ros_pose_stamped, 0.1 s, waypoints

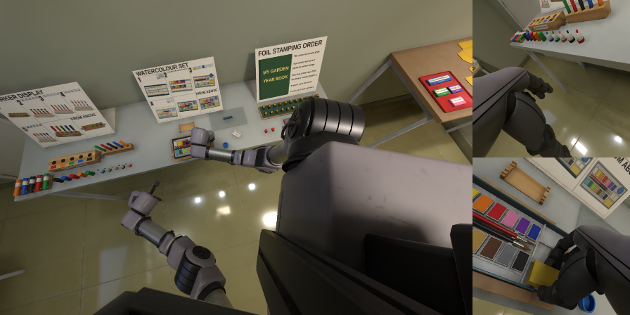R 406 -368 34, -12 26 -96, 23 -93 -28, 17, tips 15 24 124, 22 68 125, 5 45 63, -12 43 55, -28 40 51. L 622 -24 60, 0 0 -100, -100 0 0, 96, tips 15 12 123, 26 -105 124, 5 -106 125, -16 -106 122, -40 -102 103. Base. Camera 170 -51 888, 6 -31 -95, -98 -19 0
right_pose: {position: {x: 0.4057, y: -0.3682, z: 0.0343}, orientation: {x: -0.982, y: -0.125, z: 0.045, w: 0.136}}
right_gripper: {position: 0.0172}
right_thumb: {thumb_x: 0.0149, thumb_y: 0.0244, thumb_z: 0.1243}
right_index: {index_x: 0.0224, index_y: 0.0683, index_z: 0.1251}
right_middle: {middle_x: 0.0050, middle_y: 0.0448, middle_z: 0.0627}
right_ring: {ring_x: -0.0118, ring_y: 0.0432, ring_z: 0.0552}
right_little: {little_x: -0.0278, little_y: 0.0404, little_z: 0.0508}
left_pose: {position: {x: 0.6222, y: -0.0235, z: 0.0598}, orientation: {x: -0.707, y: 0.707, z: 0.000, w: 0.000}}
left_gripper: {position: 0.0960}
left_thumb: {thumb_x: 0.0150, thumb_y: 0.0120, thumb_z: 0.1231}
left_index: {index_x: 0.0259, index_y: -0.1054, index_z: 0.1244}
left_middle: {middle_x: 0.0050, middle_y: -0.1062, middle_z: 0.1253}
left_ring: {ring_x: -0.0161, ring_y: -0.1063, ring_z: 0.1217}
left_little: {little_x: -0.0397, little_y: -0.1020, little_z: 0.1032}
base: {forward: 0.0000, left: 0.0000, turn_left: 0.000}

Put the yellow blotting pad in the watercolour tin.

right_pose: {position: {x: 0.4059, y: -0.3681, z: 0.0303}, orientation: {x: -0.983, y: -0.126, z: 0.041, w: 0.126}}
right_gripper: {position: 0.0028}
right_thumb: {thumb_x: 0.0159, thumb_y: 0.0316, thumb_z: 0.1230}
right_index: {index_x: 0.0214, index_y: 0.0609, index_z: 0.1232}
right_middle: {middle_x: 0.0050, middle_y: 0.0448, middle_z: 0.0626}
right_ring: {ring_x: -0.0116, ring_y: 0.0424, ring_z: 0.0558}
right_little: {little_x: -0.0275, little_y: 0.0400, little_z: 0.0508}
left_pose: {position: {x: 0.6227, y: -0.0236, z: 0.0605}, orientation: {x: -0.707, y: 0.707, z: 0.000, w: 0.000}}
base: {forward: 0.0003, left: 0.0000, turn_left: 0.000}
